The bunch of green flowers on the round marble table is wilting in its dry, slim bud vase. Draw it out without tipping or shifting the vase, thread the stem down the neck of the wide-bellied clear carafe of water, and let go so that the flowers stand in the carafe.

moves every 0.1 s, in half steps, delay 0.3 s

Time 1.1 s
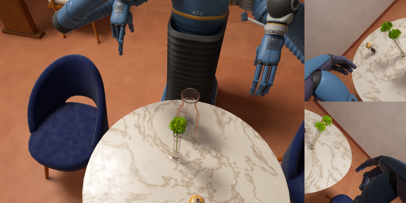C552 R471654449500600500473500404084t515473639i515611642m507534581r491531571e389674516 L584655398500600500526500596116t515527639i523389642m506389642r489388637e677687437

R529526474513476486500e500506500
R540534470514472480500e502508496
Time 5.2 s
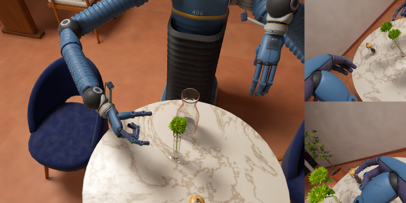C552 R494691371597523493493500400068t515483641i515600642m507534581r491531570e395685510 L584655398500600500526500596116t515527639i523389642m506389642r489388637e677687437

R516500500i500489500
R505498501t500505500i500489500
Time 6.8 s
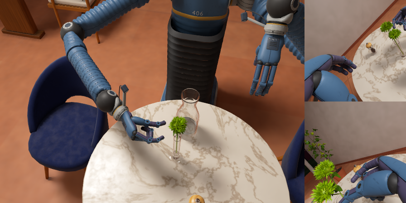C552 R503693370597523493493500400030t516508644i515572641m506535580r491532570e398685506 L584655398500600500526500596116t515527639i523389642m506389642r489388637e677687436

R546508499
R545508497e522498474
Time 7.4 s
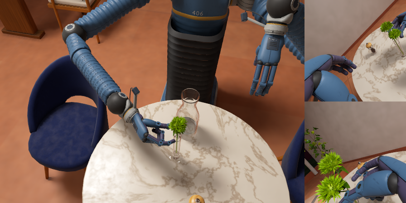C552 R515696369597522493493500400033t516507644i515575642m506535580r491532571e402683501 L584655398500600500526500596116t515527639i523389642m506389642r489388637e677687437

hold
R499496503
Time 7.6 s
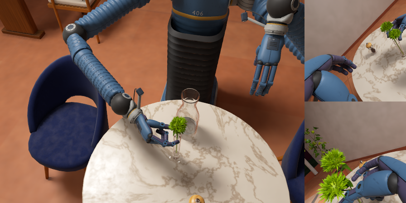C552 R518697369597523493493500400033t516507644i515575642m506535580r491532571e403683500 L584655398500600500526500596116t515527639i523389642m506389642r489388637e677687437

Rt499503500i500497500
Rt499504500i500495500
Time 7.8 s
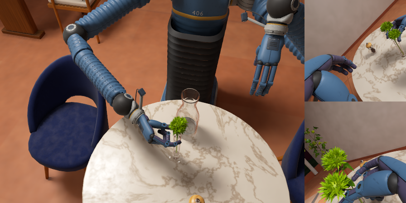C552 R518697368597523493493500400033t516507644i515575642m506535580r491532571e403683500 L584655398500600500526500596116t515527639i523389642m506389642r489388637e677687437

Rt499504500
Rt499505500i500496500
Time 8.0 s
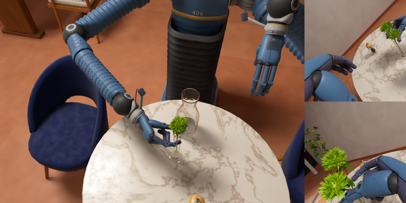C552 R518697368597523493493500400033t516507644i515575642m506535580r491532571e403683499 L584655398500600500526500596116t515527639i523389642m506389642r489388637e677687437

R499496503t499505500i500496500
Rt499505500i500496500
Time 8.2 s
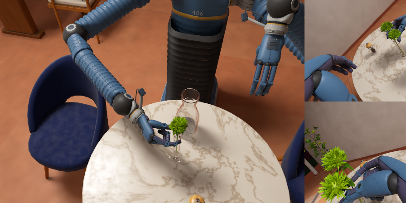C552 R518697368597523493493500400030t516509644i515571642m506535580r491532571e403683499 L584655398500600500526500596116t515527639i523389642m506389642r489388637e677687437

Rt499505500i500496500
Rt499505500i500496500
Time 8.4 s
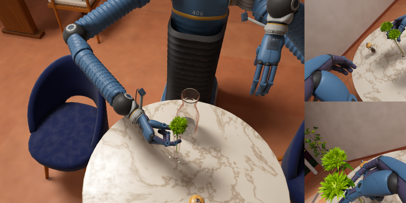C552 R518697368597523493493500400027t516511644i515569642m506536580r491532571e403683499 L584655398500600500526500596116t515527639i523389642m506389642r489388637e677687437

Rt499505500i500496500
Rt499505500i500496500
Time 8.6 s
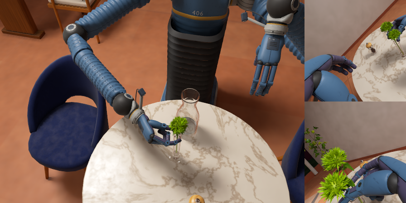C552 R518697368597523493493500400023t516513644i515566642m506536580r491532571e403683499 L584655398500600500526500596116t515527639i523389642m506389642r489388637e677687437

Rt499505500i500496500
Rt498505500i499495500
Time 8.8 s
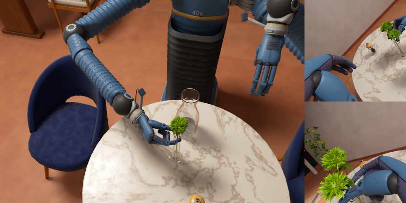C552 R518697368597523493493500400020t516515644i515564642m506536580r491532571e403683499 L584655398500600500526500596116t515527639i523389642m506389642r489388637e677687437

Rt498505500i500495500
Rt499505500i500495500
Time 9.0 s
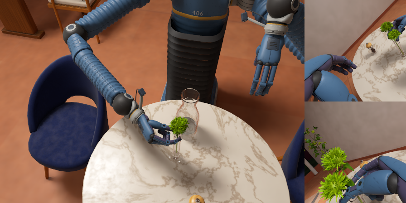C552 R518697368597523493493500400016t517517644i515562642m506536580r491532571e403683499 L584655398500600500526500596116t515527639i523389642m506389642r489388637e677687437

Rt499505500i500495500
Rt499505500i500495500
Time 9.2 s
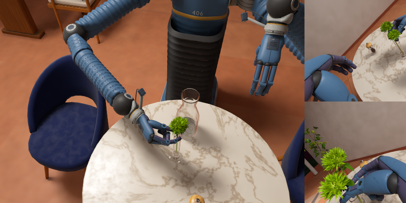C552 R518697368597523493493500400013t516519645i515559642m506536580r491532571e403683499 L584655398500600500526500596116t515527639i523389642m506389642r489388637e677687437

Ri500495500
Rt499505500i500494500
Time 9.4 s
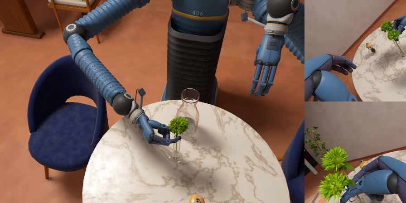C552 R518697368597523493493500400010t516520645i515556642m506536580r491532571e403683499 L584655398500600500526500596116t515527639i523389642m506389642r489388637e677687437

Rt498503500i500497498r500500499
Rt499507500i501494496m500499497r500500497
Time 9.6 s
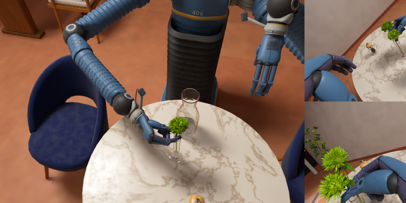C552 R518697368597523493493500400008t516522645i515554643m506536580r491532571e403683499 L584655398500600500526500596116t515527639i523389642m506389642r489388637e677687437

Rt499508500i501494496m500500496r500500496
Rt499509500i500495498r500500496
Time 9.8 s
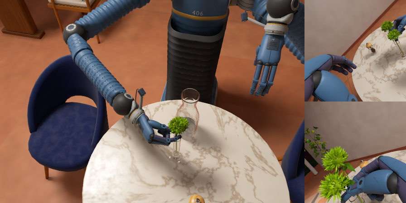C552 R518697368597523493493500400006t516522645i515552643m506536580r491532571e403683499 L584655398500600500526500596116t515527639i523389642m506389642r489388637e677687437

Rm500500496r500501496
Rr500501496
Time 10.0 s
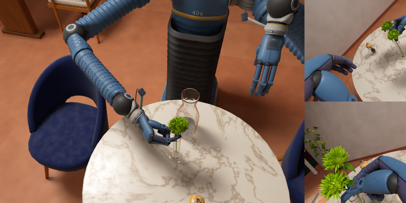C552 R518697368597523493493500400004t516524645i516549640m506536579r491532569e403683499 L584655398500600500526500596116t515527639i523389642m506389642r489388637e677687437

Ri501495499m500500496r500501496
Rr500501497
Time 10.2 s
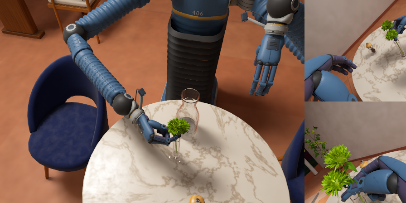C552 R518697368597523493493500400001t516527645i515549640m506537578r491532566e403683499 L584655398500600500526500596116t515527639i523389642m506389642r489388637e677687437

Rm500500496r500501497
Rt500502500i500498499m500500499r500500499
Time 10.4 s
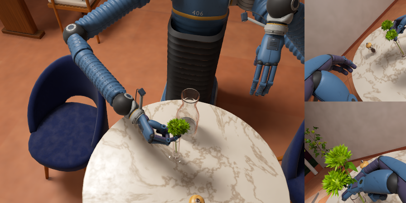C552 R518697368597523493493500400000t516528645i515549641m506537577r491533563e403683499 L584655398500600500526500596116t515527639i523389642m506389642r489388637e677687437

Rt500499500i499500500m500500501r500499502
Ri500501500
